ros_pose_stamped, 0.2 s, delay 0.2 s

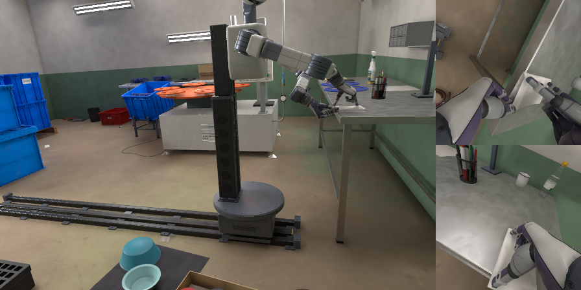R 559 97 829, -5 29 -96, 100 8 -3, 72, tips 15 -12 123, 15 106 124, 6 44 74, -10 40 67, -21 39 60. L 499 15 811, 96 -29 0, -10 -33 94, 0, tips 16 -39 126, 19 -51 126, 6 -45 63, -10 -43 56, -22 -42 51. Base. Camera 302 -1618 1146, -27 91 -30, 96 26 -7
right_pose: {position: {x: 0.5594, y: 0.0966, z: 0.8291}, orientation: {x: -0.674, y: -0.724, z: -0.090, w: 0.117}}
right_gripper: {position: 0.0720}
right_thumb: {thumb_x: 0.0152, thumb_y: -0.0124, thumb_z: 0.1229}
right_index: {index_x: 0.0153, index_y: 0.1055, index_z: 0.1238}
right_middle: {middle_x: 0.0058, middle_y: 0.0436, middle_z: 0.0744}
right_ring: {ring_x: -0.0100, ring_y: 0.0400, ring_z: 0.0666}
right_little: {little_x: -0.0215, little_y: 0.0387, little_z: 0.0601}
left_pose: {position: {x: 0.4995, y: 0.0146, z: 0.8105}, orientation: {x: 0.631, y: 0.316, z: 0.517, w: 0.485}}
left_gripper: {position: 0.0000}
left_thumb: {thumb_x: 0.0165, thumb_y: -0.0392, thumb_z: 0.1263}
left_index: {index_x: 0.0194, index_y: -0.0515, index_z: 0.1259}
left_middle: {middle_x: 0.0062, middle_y: -0.0447, middle_z: 0.0631}
left_ring: {ring_x: -0.0099, ring_y: -0.0431, ring_z: 0.0559}
left_little: {little_x: -0.0220, little_y: -0.0419, little_z: 0.0510}
base: {forward: 0.0000, left: 0.0000, turn_left: 0.000}

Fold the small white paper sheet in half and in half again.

right_pose: {position: {x: 0.5735, y: 0.0997, z: 0.8034}, orientation: {x: -0.673, y: -0.725, z: -0.096, w: 0.114}}
right_gripper: {position: 0.0714}
right_thumb: {thumb_x: 0.0147, thumb_y: -0.0116, thumb_z: 0.1229}
right_index: {index_x: 0.0152, index_y: 0.1052, index_z: 0.1240}
right_middle: {middle_x: 0.0062, middle_y: 0.0442, middle_z: 0.0752}
right_ring: {ring_x: -0.0105, ring_y: 0.0399, ring_z: 0.0658}
right_little: {little_x: -0.0216, little_y: 0.0389, little_z: 0.0597}
left_pose: {position: {x: 0.5003, y: 0.0144, z: 0.8095}, orientation: {x: 0.632, y: 0.316, z: 0.516, w: 0.485}}
left_thumb: {thumb_x: 0.0167, thumb_y: -0.0598, thumb_z: 0.1193}
left_index: {index_x: 0.0198, index_y: -0.0352, index_z: 0.1185}
left_middle: {middle_x: 0.0062, middle_y: -0.0448, middle_z: 0.0636}
left_ring: {ring_x: -0.0099, ring_y: -0.0432, ring_z: 0.0556}
left_little: {little_x: -0.0215, little_y: -0.0415, little_z: 0.0514}
base: {forward: -0.0001, left: 0.0000, turn_left: 0.000}
